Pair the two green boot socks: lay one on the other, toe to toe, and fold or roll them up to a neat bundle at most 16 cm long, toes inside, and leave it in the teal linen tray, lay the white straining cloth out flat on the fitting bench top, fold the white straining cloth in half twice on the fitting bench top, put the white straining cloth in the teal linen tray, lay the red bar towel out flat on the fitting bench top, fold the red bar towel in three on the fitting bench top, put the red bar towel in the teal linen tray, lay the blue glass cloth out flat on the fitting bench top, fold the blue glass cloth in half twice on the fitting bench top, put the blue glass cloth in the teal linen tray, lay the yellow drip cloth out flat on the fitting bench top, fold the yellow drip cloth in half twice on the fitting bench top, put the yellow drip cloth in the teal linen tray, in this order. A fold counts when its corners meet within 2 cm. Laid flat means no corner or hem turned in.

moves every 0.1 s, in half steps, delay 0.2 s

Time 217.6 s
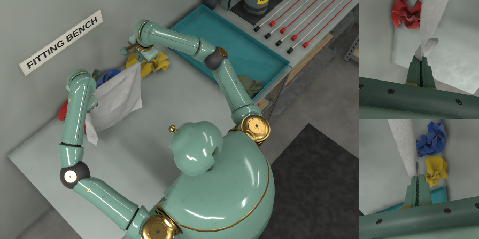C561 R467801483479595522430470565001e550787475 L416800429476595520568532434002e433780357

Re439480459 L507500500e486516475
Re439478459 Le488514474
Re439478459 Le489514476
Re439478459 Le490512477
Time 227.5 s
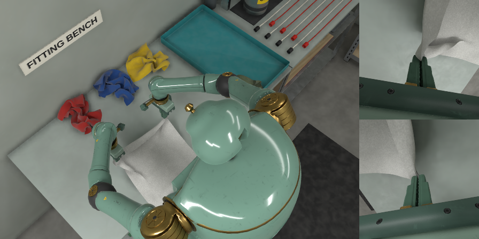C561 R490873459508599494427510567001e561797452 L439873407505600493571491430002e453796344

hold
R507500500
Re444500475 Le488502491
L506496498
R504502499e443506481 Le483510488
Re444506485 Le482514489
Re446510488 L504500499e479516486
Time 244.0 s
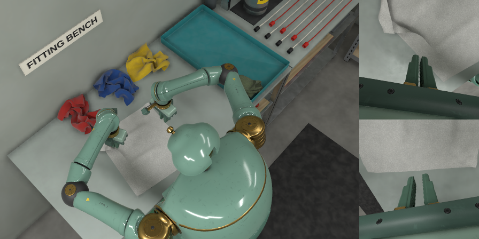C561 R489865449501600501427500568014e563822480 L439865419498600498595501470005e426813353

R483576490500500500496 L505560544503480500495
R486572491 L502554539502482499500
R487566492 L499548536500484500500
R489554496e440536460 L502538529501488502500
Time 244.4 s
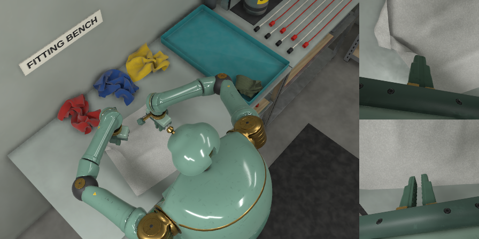C561 R484880446501600500427500568010e558833475 L439878429498600498599502486000e432821360

R496540498 L504528522503492500500
R500522500 L504516512
R501510502
hold
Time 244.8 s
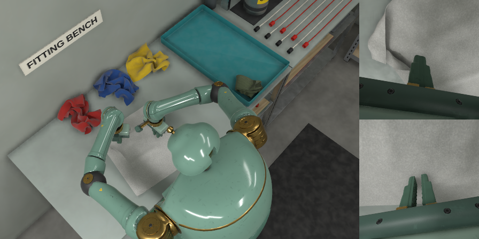C561 R481891444501600500427500568010e556841471 L438887435498600498600501495000e437825365

hold
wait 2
R505504504 L503500498
R505506504
hold
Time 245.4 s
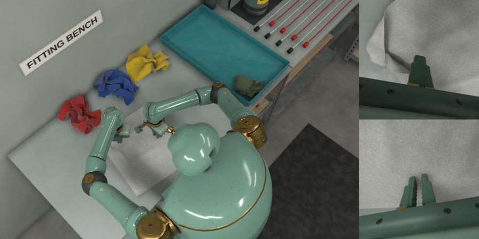C561 R480892445501600501427500568010e556841471 L438887435499600499600501495000e437826366

hold
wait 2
R506506501
R506508501
R503508500
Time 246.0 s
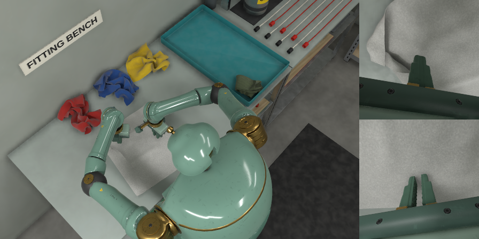C561 R481893445501600501427500568010e556841471 L438887435499600499600501495000e437826365

R503506500
R503508500
R504508502
R504508502
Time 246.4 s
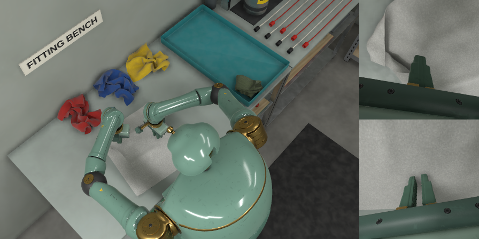C561 R481893445501600501427500568010e556842470 L438887435499600499600501495000e437826365

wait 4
L503508500
L503516500498498501500
R504506502 L501518502
L500516503
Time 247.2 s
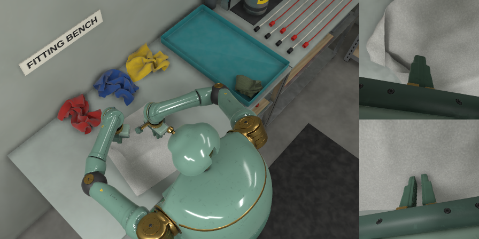C561 R481894445500600501427500568010e556842470 L438888435499600499600501495000e437826365

L500516503
R504508502 L501514502
hold
R504506502
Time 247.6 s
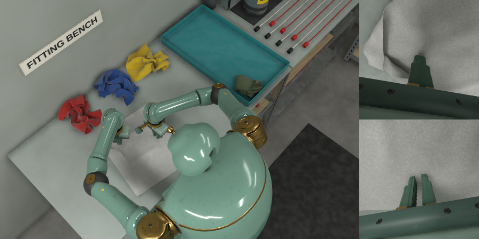C561 R481894445501600501427500568010e556842470 L437892435498600498600502496000e438828366

L503502500
hold
R504508502 L504500499
hold
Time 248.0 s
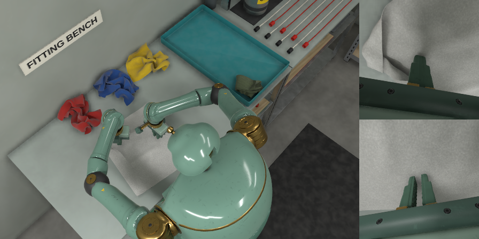C561 R481894445501600501427500568010e556842470 L437893435498600498600502496000e439829366

L499500498
R504506502 L494502499
L487502500499502498500
R504508502 L484502499
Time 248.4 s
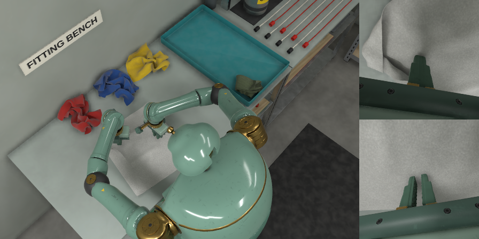C561 R481894445500600501427500568010e556842470 L437893435498600498600502496000e438829366

L480500497
L478500497
R504506502 L476500498
L476500498
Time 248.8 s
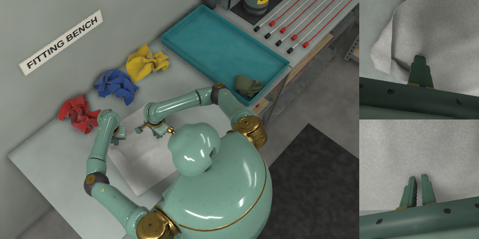C561 R481894445500600501427500568010e556842470 L433893435499600498600501495000e438829366

R504508502 L476500498
L477500500
L479500498501500502500
R504506502 L479498498
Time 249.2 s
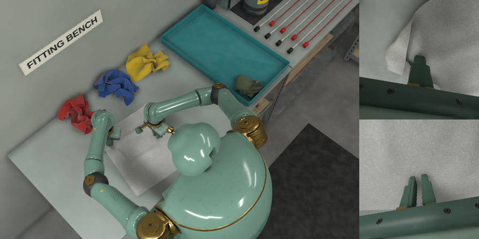C561 R481894445500600501427500568010e556842470 L427893435499600498600501495000e438828365

L478498497500500503500
L479498498
R504508502 L479498498501500502500
L478498497502500503500
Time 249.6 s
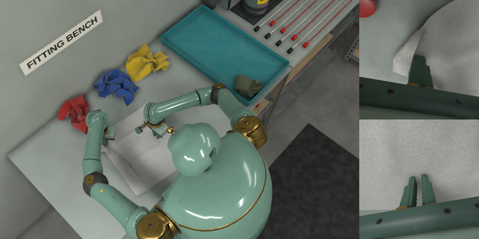C561 R481894445501600501427500568010e556842470 L421893435498600498600502495000e438828366

L478500497502500503500
L476500498502500503500
R504506502 L477500500504500505500
L477498500505500506500
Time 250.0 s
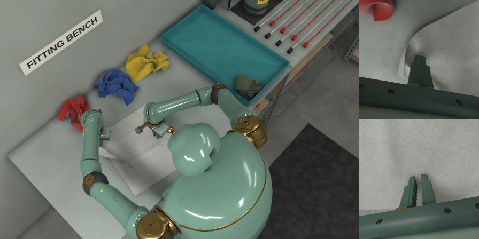C561 R481894445500600501427500568010e556842470 L415893435496600500600504495000e438827366

L479498498506500505500
R504508502 L478496497508500507500
L478498497506500508500
L478498497505500506500
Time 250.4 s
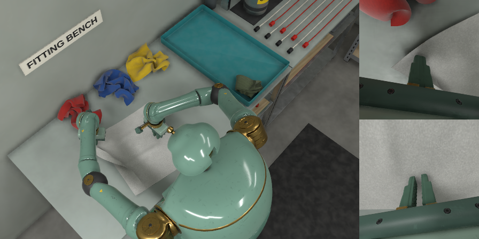C561 R481894445501600501427500568010e556842470 L409893435493600503600507495000e437827365

R504506502 L479498496505500506500
L479496496506500508500
R504508502 L480496497508500507500
L479496498506500505500
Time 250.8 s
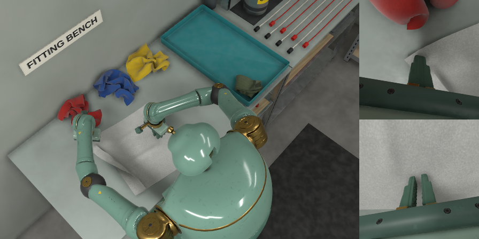C561 R481894445500600501427500568010e556842470 L403893435488599507599512496000e436827363

L480498497505500506500
R504506502 L485496496504500505500
L491496494504500505500
R504508502 L496496495
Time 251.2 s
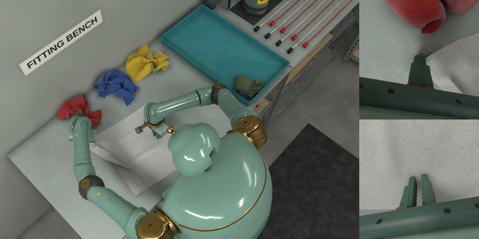C561 R481894445500600501427500568010e556842470 L396892436483598512598517496000e434827362

L502498496501500502500
hold
hold
R504506502
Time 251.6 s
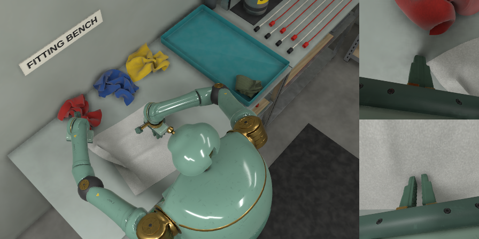C561 R481894445500600501427500568010e556842470 L394892436481597514598519497000e434827361

hold
hold
R504508502
L508498494
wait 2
R504506502
hold
L508490494499502498500
R504508502 L510476490499504498500
L514460485496508498500
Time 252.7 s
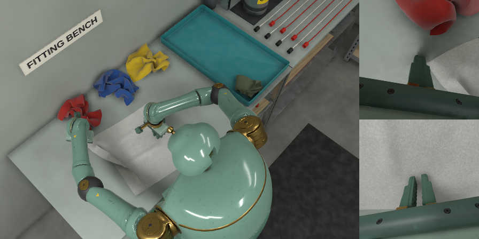C561 R481894445501600501427500568010e556842470 L394892436481597514598519497000e434827361

L516446478493512498500
R504506502 L520440473492516496500
L523442468491520494500
R504508502 L531444464490524493500
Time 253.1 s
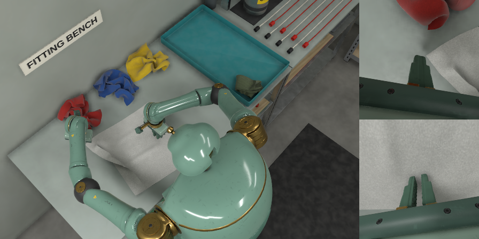C561 R481894445500600501427500568010e556842470 L395885433483598513598518490000e431824358

L542450463490528493500
L555456466488532491500
L564458469487532492500e484482472
R504506502 L570462473487530492500
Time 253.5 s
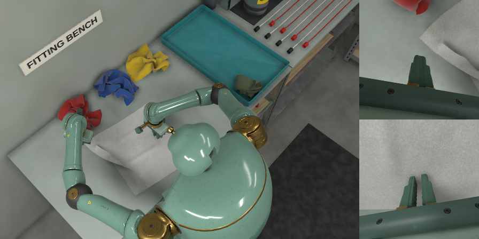C561 R481894445500600501427500568010e556842470 L400873426489599509595513473000e426820351

L571466474490528493500
R504508502 L564476479491524492500
L555486483492518493500
L538494491495512496500
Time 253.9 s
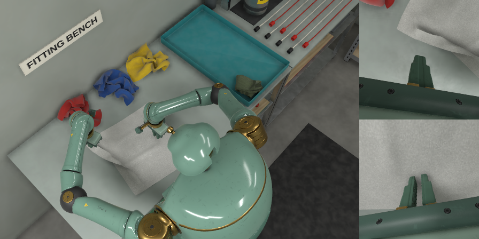C561 R481894445501600501427500568010e556842470 L413865419495600503587506451000e423814347

L520498497
hold
R504506502
hold
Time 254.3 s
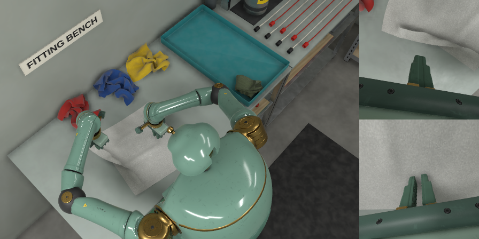C561 R481894445500600501427500568010e556842470 L421863417497600501582502443000e423813347

hold
R504508502
L505498504
hold
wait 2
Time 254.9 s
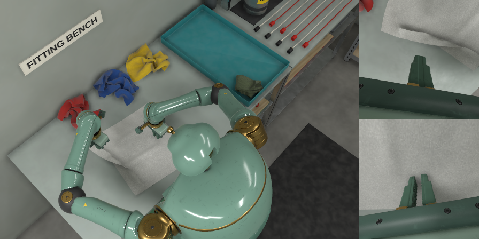C561 R481894445500600501427500568010e556842470 L421863417498600500582502443000e423813347

R504506502 L516502501500496500500
L527508500500494500500
L540514503498492501500
R504508502 L546522505498488501500
L554526505499486498500
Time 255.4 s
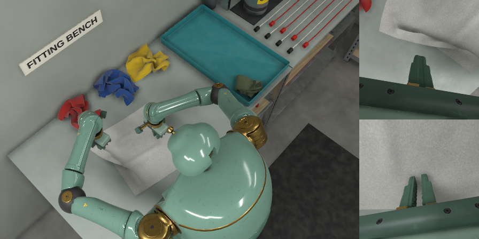C561 R481894445501600501427500568010e556842471 L423864417498600500584502445000e423813347

L556530505499484498500
L554534505500484500500
L550536503500484500500
L547538500499484498500
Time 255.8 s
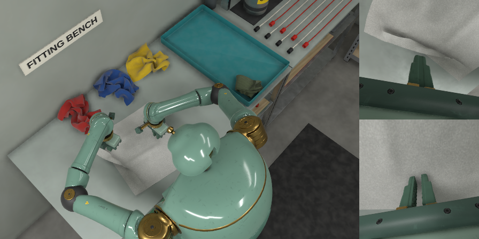C561 R481894445500600501427500568010e556842470 L433869417497600499589502454000e424815349

R504506502 L543536498499484498500
L539536496500484500500
L536538495500484500500
R504508502 L534538495499488498500
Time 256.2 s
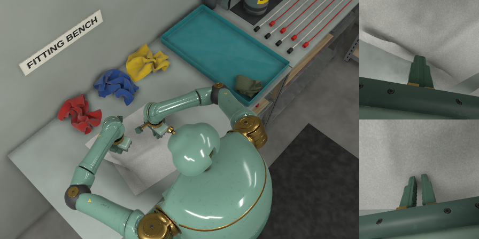C561 R481894445501600501427500568010e556842471 L442877417498600499594502465000e426819351

L531540494499490498500
L525540494
L521540492
L515532494
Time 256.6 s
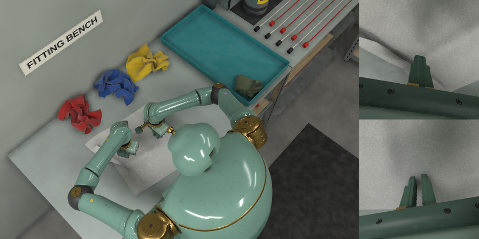C561 R481894445500600501427500568010e556842470 L449885415498600498597501474000e427824352

R504506502 L513524498
L510514500
hold
R504508502
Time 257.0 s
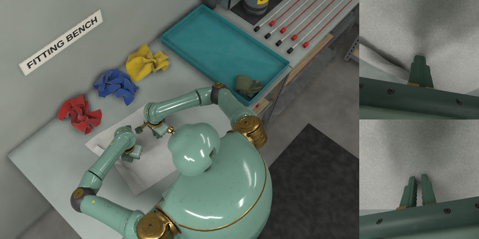C561 R481894445501600501427500568010e556842471 L452892414498600498597501475000e428828352

hold
L503500500
L500502497
L500502493
R504506502 L499502486
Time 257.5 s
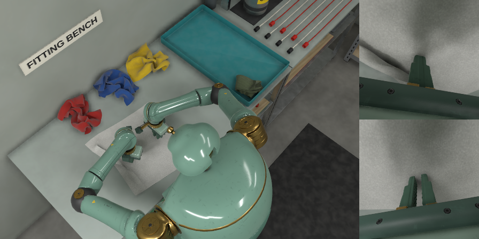C561 R481894445500600501427500568010e556842470 L452893414498600498597501475000e429829351

L500502483
L499500478
R504508502 L498500474
L500500473
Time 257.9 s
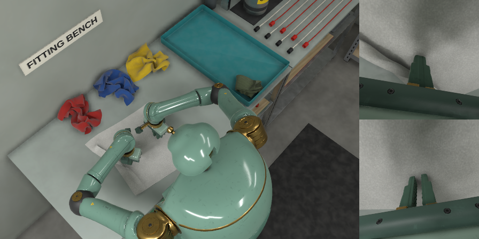C561 R481894445501600501427500568010e556842471 L451893411498600498597501475000e427829348

L501502474500500500500
L499502476
L499502476
R504506502 L499502476
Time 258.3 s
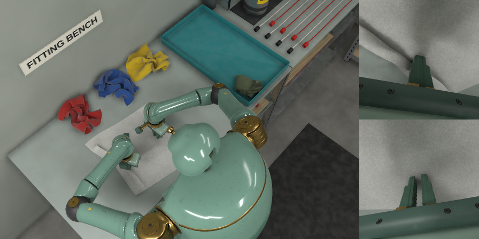C561 R481894445500600501427500568010e556842471 L450893405498600499597502475000e425828343

L501502474
L504500475
R504508502 L505500474
L507500472
